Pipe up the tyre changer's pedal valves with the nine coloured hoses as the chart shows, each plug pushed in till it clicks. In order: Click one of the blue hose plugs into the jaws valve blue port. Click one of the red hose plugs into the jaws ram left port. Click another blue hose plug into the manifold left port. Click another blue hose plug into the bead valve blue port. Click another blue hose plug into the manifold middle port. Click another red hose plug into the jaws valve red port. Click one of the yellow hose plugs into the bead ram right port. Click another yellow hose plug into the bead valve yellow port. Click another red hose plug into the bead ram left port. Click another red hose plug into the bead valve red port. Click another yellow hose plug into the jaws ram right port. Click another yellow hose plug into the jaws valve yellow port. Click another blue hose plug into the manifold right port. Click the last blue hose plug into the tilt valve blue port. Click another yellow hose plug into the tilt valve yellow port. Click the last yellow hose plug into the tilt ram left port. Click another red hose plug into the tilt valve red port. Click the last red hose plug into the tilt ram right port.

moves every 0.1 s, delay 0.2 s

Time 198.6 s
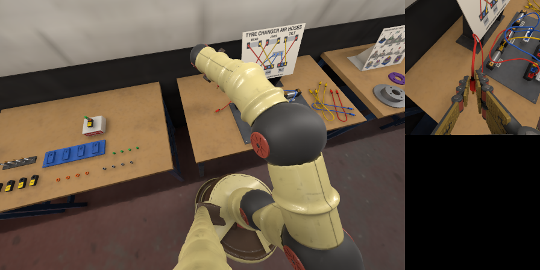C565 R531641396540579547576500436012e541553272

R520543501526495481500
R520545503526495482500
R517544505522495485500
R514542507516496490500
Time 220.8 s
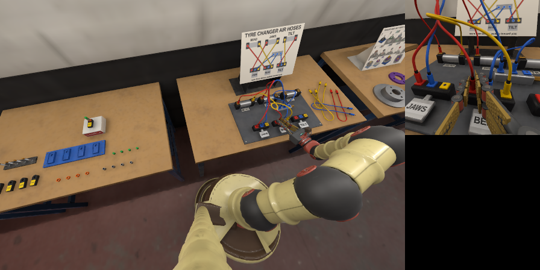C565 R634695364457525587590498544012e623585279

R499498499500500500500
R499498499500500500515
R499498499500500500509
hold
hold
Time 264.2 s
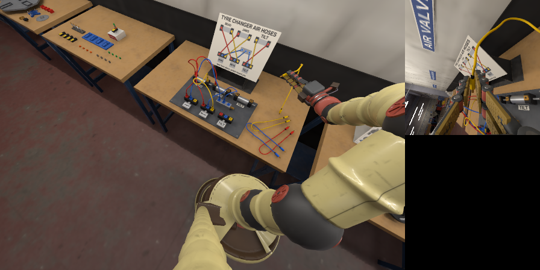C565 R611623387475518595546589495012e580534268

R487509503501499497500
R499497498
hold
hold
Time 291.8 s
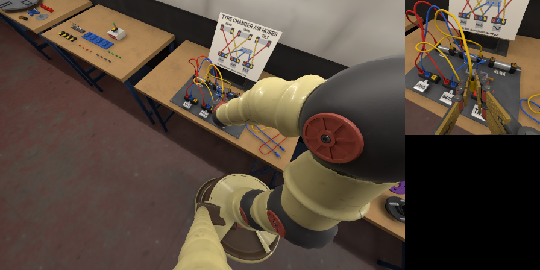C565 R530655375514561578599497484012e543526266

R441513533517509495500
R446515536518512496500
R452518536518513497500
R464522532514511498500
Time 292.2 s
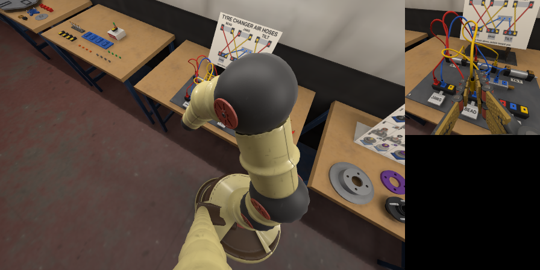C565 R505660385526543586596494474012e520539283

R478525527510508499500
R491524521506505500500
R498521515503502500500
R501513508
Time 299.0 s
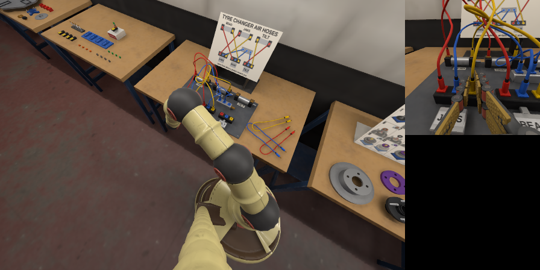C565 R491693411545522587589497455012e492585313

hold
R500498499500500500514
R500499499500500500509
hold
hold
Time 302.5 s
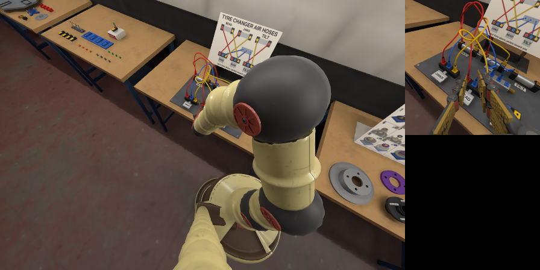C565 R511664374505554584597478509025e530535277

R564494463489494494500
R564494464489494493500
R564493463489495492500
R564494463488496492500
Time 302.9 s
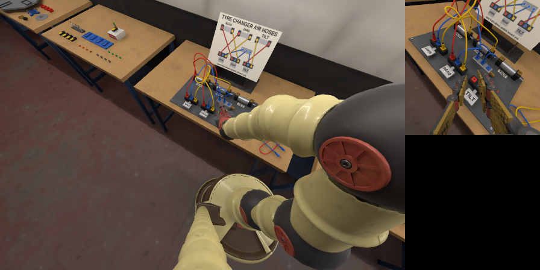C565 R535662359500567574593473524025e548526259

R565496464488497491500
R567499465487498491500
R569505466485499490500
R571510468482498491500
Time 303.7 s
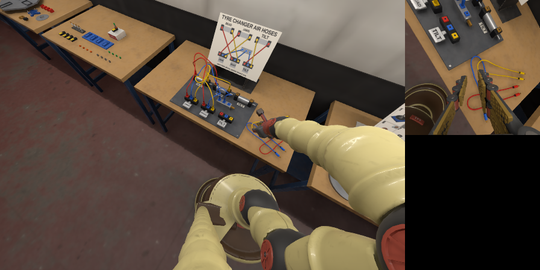C565 R584664334510590543583468546025e553526235

R567519468474495494500
R561521471475495496500
R547527477477495498500
R533532484481496500500
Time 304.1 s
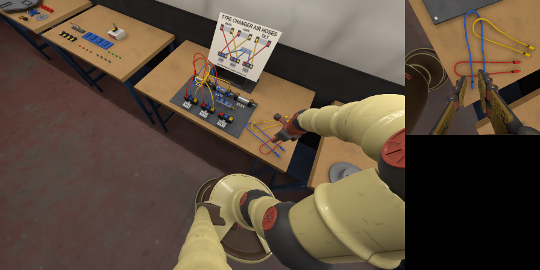C565 R610672321514598512577482561025e561526252

R518532491486498500500
R509527494491499501500
R502515497
hold
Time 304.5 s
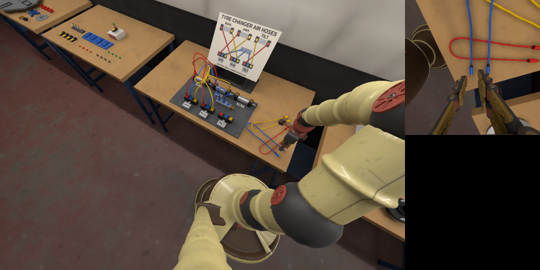C565 R621685315512599489574498567025e575532269

hold
hold
R500499500
hold
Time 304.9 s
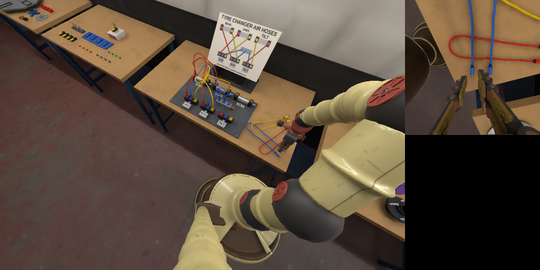C565 R622687314512598487574500568025e578534273

hold
hold
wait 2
R499499499
hold
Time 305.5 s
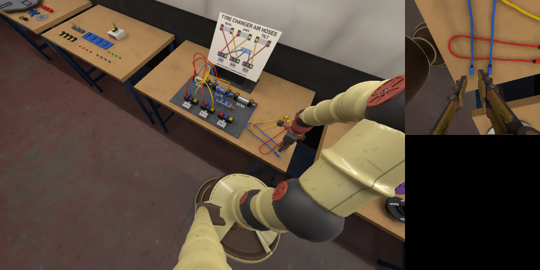C565 R622688315512598487574500568025e578534274

hold
R499501499
R499512499500502500500
R500524498501503501500
R500531497501503501500
R501531498502503501500
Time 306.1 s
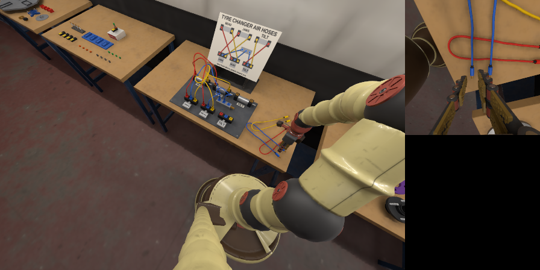C565 R622688315512598487574500568025e579535275

R500526498
R500519498501501500500
R500514498
R500510499
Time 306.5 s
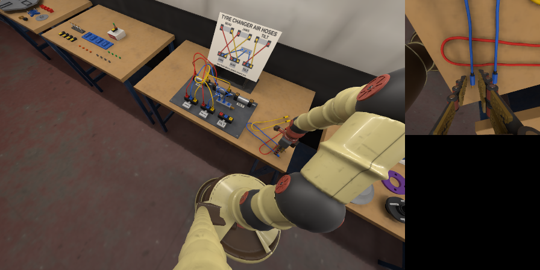C565 R622702314510599488577500564025e585542282

R499505499
R499501499
hold
hold
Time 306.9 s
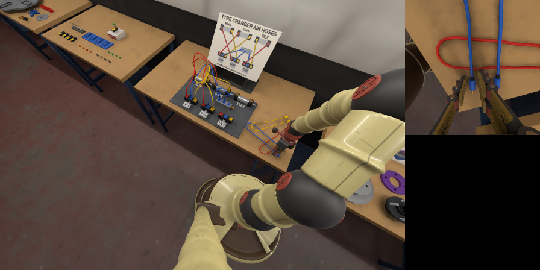C565 R622707314510599488577500564025e588544285

hold
R499500499500500500475
hold
hold
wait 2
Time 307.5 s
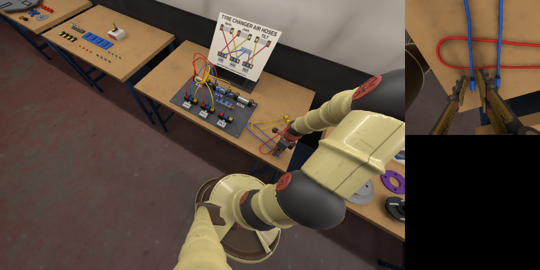C565 R622707314510599489577499564025e588544285

hold
hold
hold
hold
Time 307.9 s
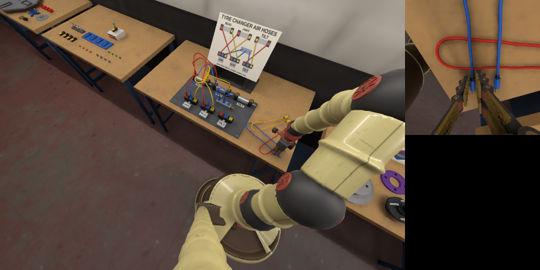C565 R622707314510599488577499564012e588544284

R499496499
R499492499
R500484499
R499478499
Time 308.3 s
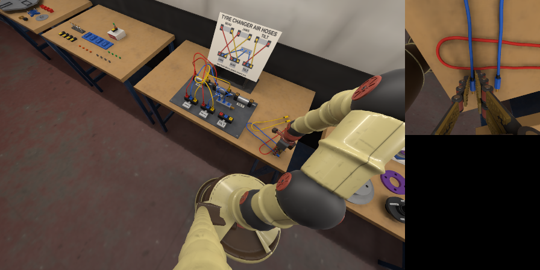C565 R622707314510599488577499564012e588544284

R499470500
R498467500
R498466501
R498470501
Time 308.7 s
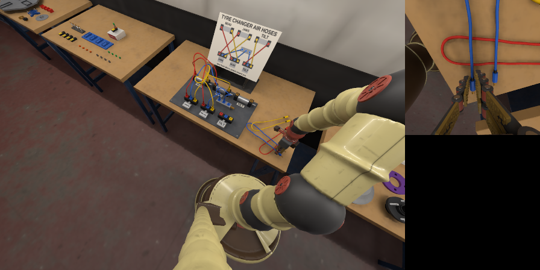C565 R622699314510599489577499564012e584540279

R499480501
hold
hold
hold
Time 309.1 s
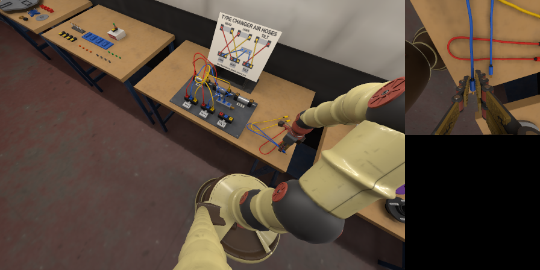C565 R622688315511599489577499564012e579534273

hold
R499498499500500500500
R498490500501500501500
R497477503502500502500
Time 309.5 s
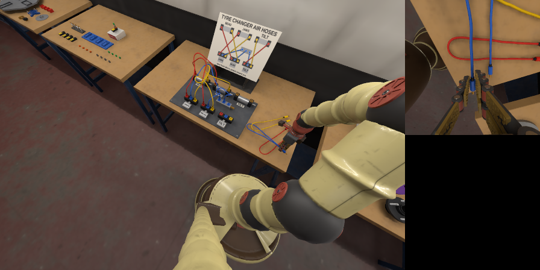C565 R622688315510599488577500564012e578534273

R497461507503500503500
R495449509504500504500
R495441511505500505500
R495437511506500505500
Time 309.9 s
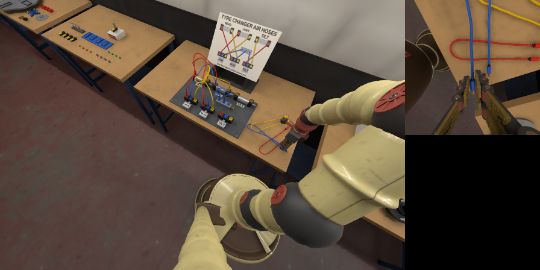C565 R621680316508599491577500564012e575531268

R494436513506501506500
R494437515506501506500
R494438519506501506500
R494439521507501507500
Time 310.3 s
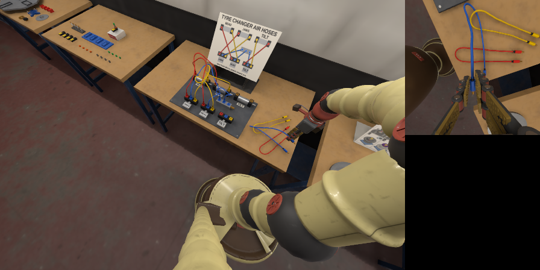C565 R619656321502600499577499563012e566525255

R493439522508501507500
R493439522509501508500
R493439522509501507500
R494439522509501507500
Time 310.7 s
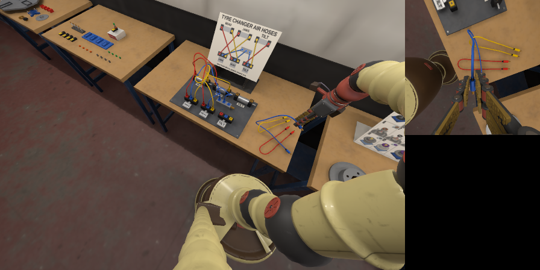C565 R617635328495600507578500562012e561523248

R495438523509501507500
R497438522509502508500
R498439522509502508500
R499439522510502508500
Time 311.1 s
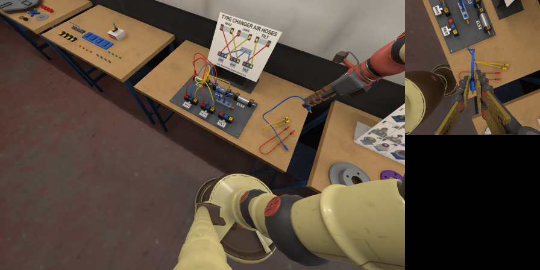C565 R614608339485597520579499561012e559522245

R499442520510501508500
R499448517509501507500
R499456515508501505500
R499464512506501504500
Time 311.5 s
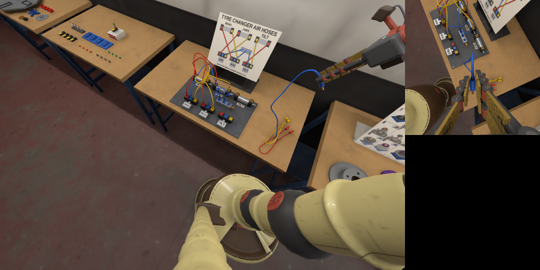C565 R613585347476592532581500559012e560521247

R499475508504501503500
R499487503
R499496500501500501500
hold
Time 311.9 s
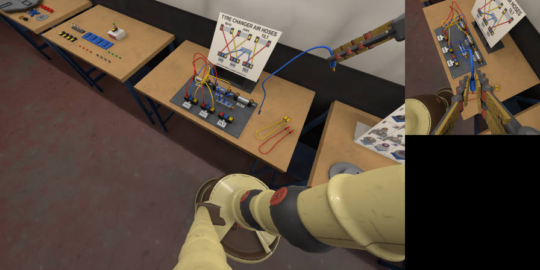C565 R613570353472587540581500558012e562521248

R500499499
hold
hold
hold
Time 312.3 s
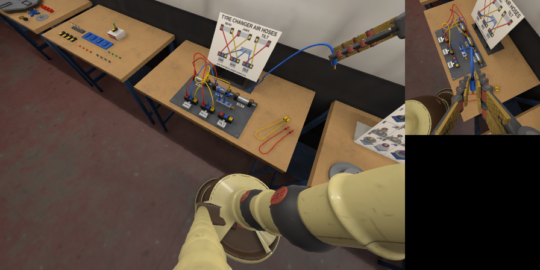C565 R613569353471587540581500558012e562521249

hold
hold
hold
hold
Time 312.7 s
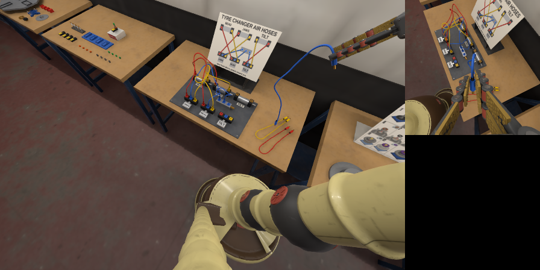C565 R613570353471587540581500558012e563521249

hold
hold
hold
hold
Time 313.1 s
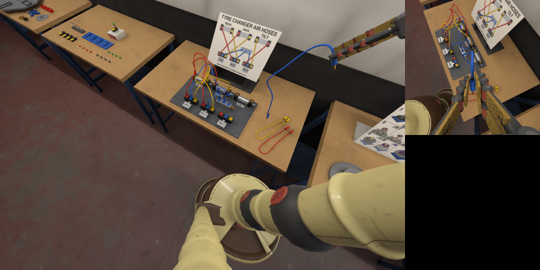C565 R613570353471587540581500558012e563521249

hold
hold
hold
hold
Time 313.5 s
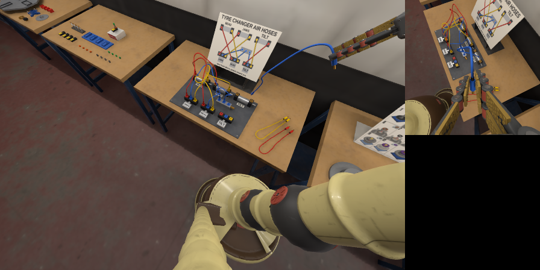C565 R613570353471587540581500558012e563521249

hold
hold
hold
hold
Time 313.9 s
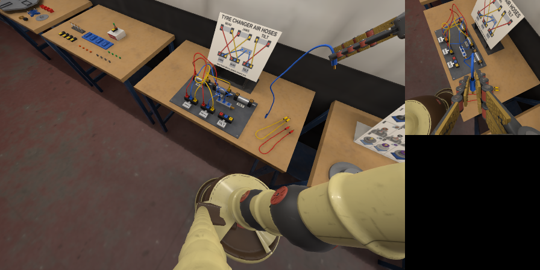C565 R613570353471587540581500558012e563521249

hold
hold
hold
hold
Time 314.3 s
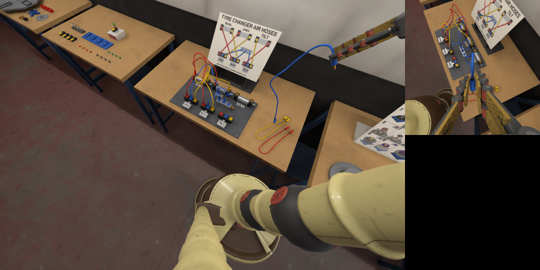C565 R613570353471587540581500558012e563521249

hold
hold
hold
hold
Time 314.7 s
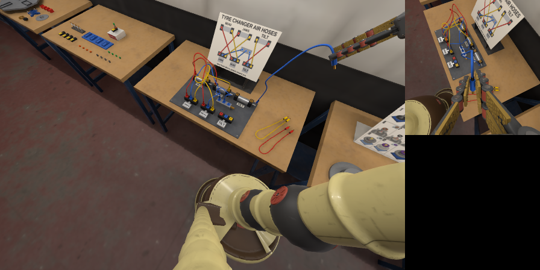C565 R613570353471587540581500558012e563521249

hold
hold
hold
hold
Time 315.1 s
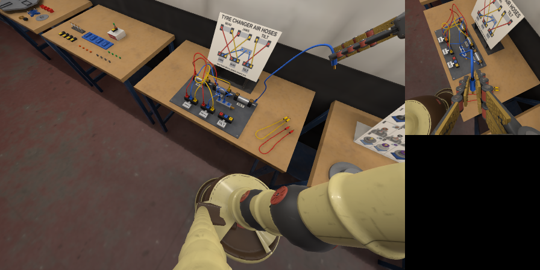C565 R613570353471587540581500558012e563521249

hold
hold
hold
hold
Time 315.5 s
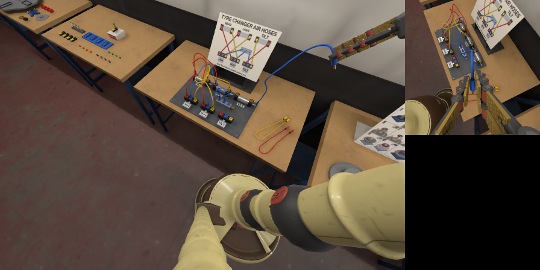C565 R613570353471587540581500558012e563521249

hold
hold
hold
hold
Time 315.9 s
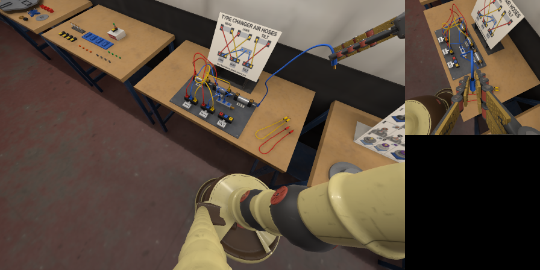C565 R613570353471587540581500558012e563521249

hold
hold
hold
hold
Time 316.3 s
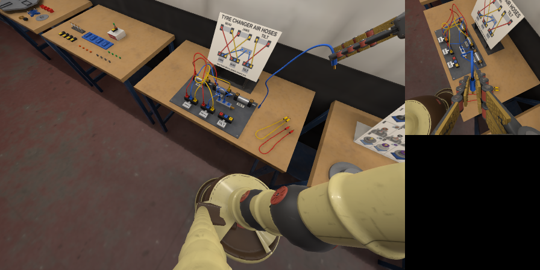C565 R613570353471587540581500558012e563521249

hold
hold
hold
hold
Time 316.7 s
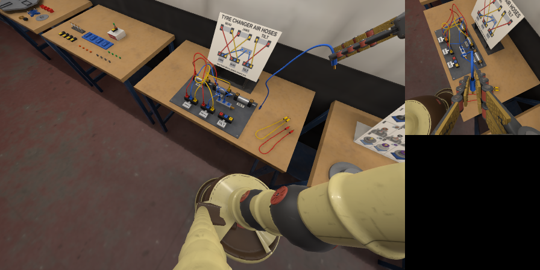C565 R613570353471587540581500558012e563521249

hold
hold
hold
hold
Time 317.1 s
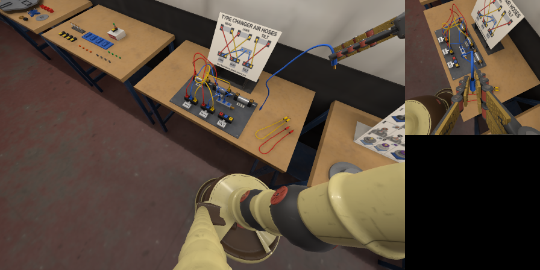C565 R613570353471587540581500558012e563521249

hold
hold
hold
hold
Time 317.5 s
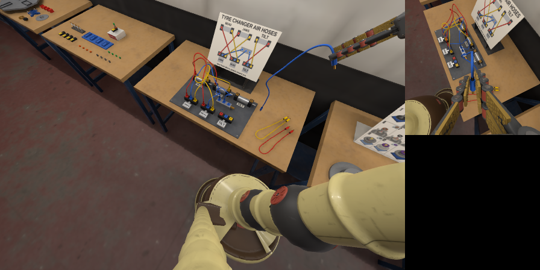C565 R613570353471587540581500558012e563521249

hold
hold
hold
hold
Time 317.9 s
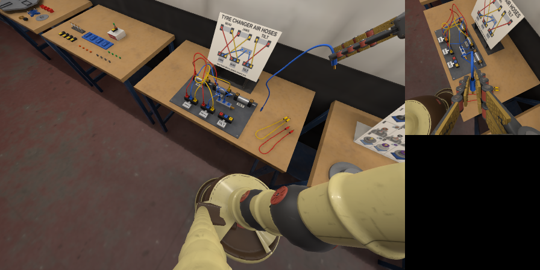C565 R613570353471587540581500558012e563521249

hold
hold
hold
hold
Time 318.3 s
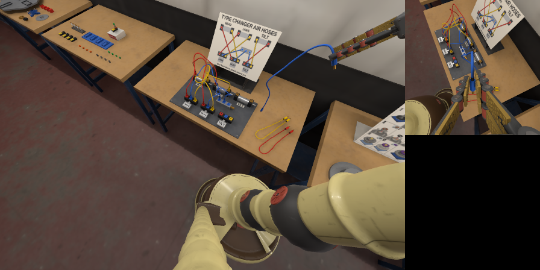C565 R613570353471587540581500558012e563521249

hold
hold
hold
hold
